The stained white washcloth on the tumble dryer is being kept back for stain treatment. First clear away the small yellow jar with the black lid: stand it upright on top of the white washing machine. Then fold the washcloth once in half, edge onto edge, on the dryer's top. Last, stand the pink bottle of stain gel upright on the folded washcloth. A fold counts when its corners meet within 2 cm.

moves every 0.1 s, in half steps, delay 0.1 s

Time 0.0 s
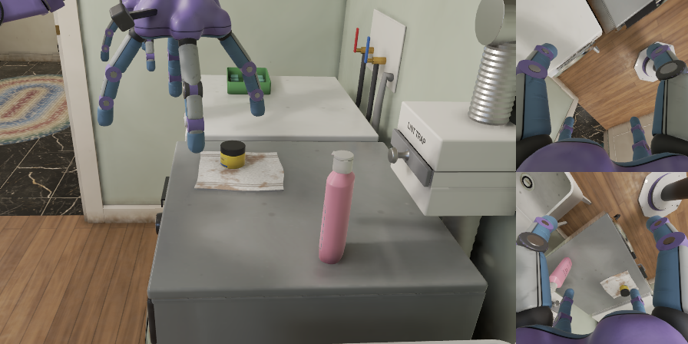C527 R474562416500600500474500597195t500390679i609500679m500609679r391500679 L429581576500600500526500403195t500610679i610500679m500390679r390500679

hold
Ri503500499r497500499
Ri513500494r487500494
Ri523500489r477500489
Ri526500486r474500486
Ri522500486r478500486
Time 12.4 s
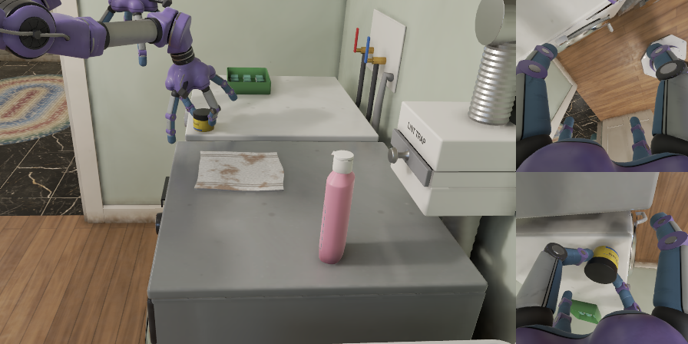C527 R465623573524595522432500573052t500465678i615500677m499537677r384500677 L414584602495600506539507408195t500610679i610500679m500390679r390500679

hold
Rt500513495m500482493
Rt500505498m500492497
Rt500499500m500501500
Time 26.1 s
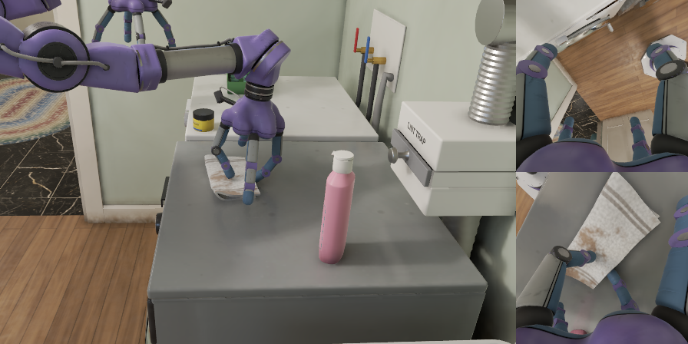C527 R496626492486599499599514506038t500471679i645500658m500529679r355500658 L414584602495600506539507408195t500610679i610500679m500390679r390500679

R500474500
R502458499
R502450499
R501450497t500491501m500510500
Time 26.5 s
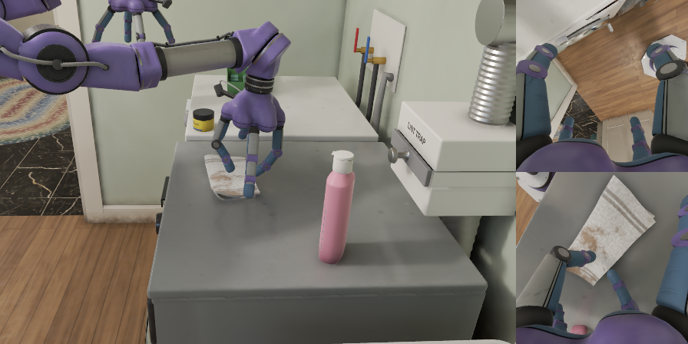C527 R496618492486599499599514506038t500471679i646500658m500529679r354500657 L414584602495600506539507408195t500610679i610500679m500390679r390500679

R502450492498496501500t500485501m500515500
R506450483499488498500t500487500
R514450472497478495500
R517454461496468493500
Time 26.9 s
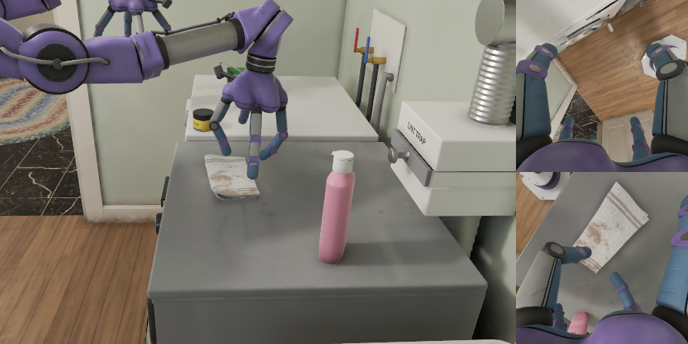C527 R497608490488599498598512512065t500457679i646500658m500542679r354500657 L414584602495600506539507408195t500610679i610500679m500390679r390500679

R520456457495464491500
R521458454495464491500
R521458454495464491500
R521458454494464489500
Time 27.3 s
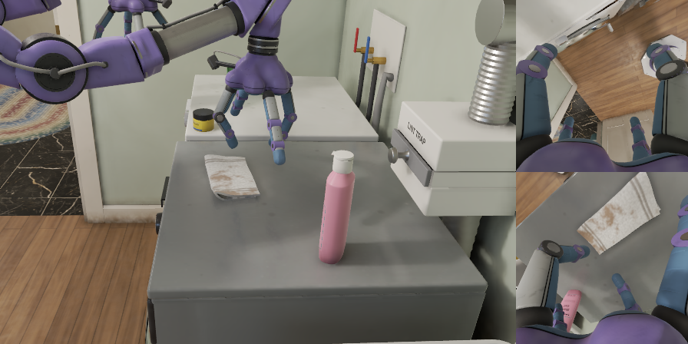C527 R502599480496600493593506537067t500456679i646500658m500543679r354500657 L414584602495600506539507408195t500610679i610500679m500390679r390500679

R521458452494464489500
R521458452495464491500
R521462452497464490500
R523462451496464489500
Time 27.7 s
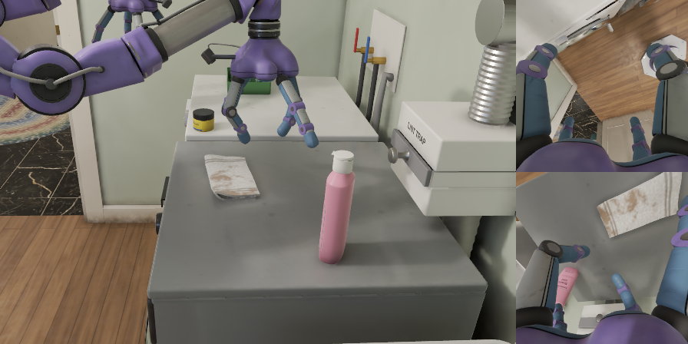C527 R507590470506599490579501561068t500456679i646500658m500543679r354500657 L414584602495600506539507408195t500610679i610500679m500390679r390500679

R523464451494464489500
R525466450495464491500
R524466448497466490500
R523468446497466490500
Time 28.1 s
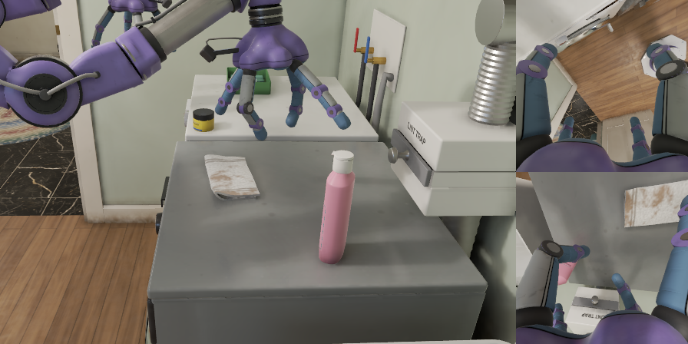C527 R512582460517598490560498580068t500456679i646500658m500543679r354500657 L414584602495600506539507408195t500610679i610500679m500390679r390500679

R525472445494464489500
R526472444494464489500
R526474444497464490500
R526474444497464490500
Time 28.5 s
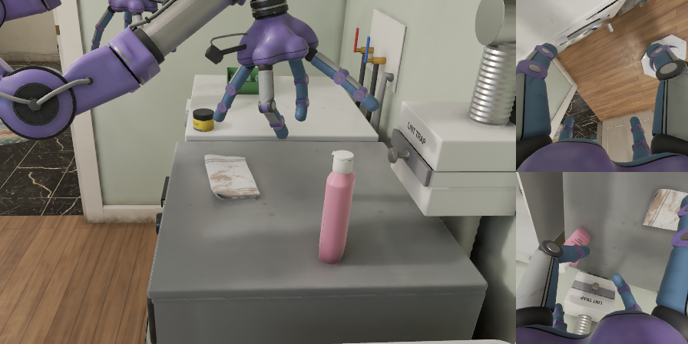C527 R519575447527596494533497594068t500456679i646500658m500543679r354500657 L414584602495600506539507408195t500610679i610500679m500390679r390500679

R527478442496464489500
R530484442496464489500
R533492443497464490500
R534500445497466490500
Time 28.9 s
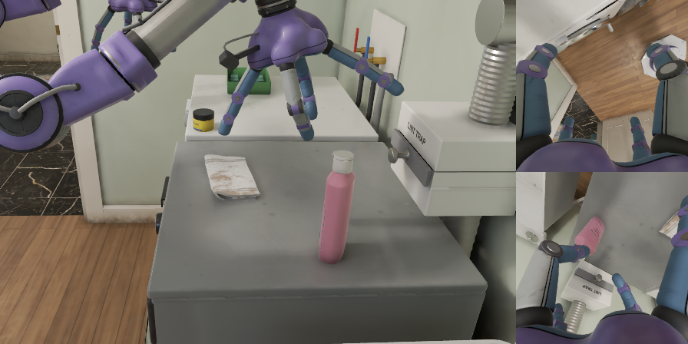C527 R524572436535594498510498600068t500456679i646500658m500543679r354500657 L414584602495600506539507408195t500610679i610500679m500390679r390500679

R532506450497468490500
R526508460497474490500
R513506479
hold
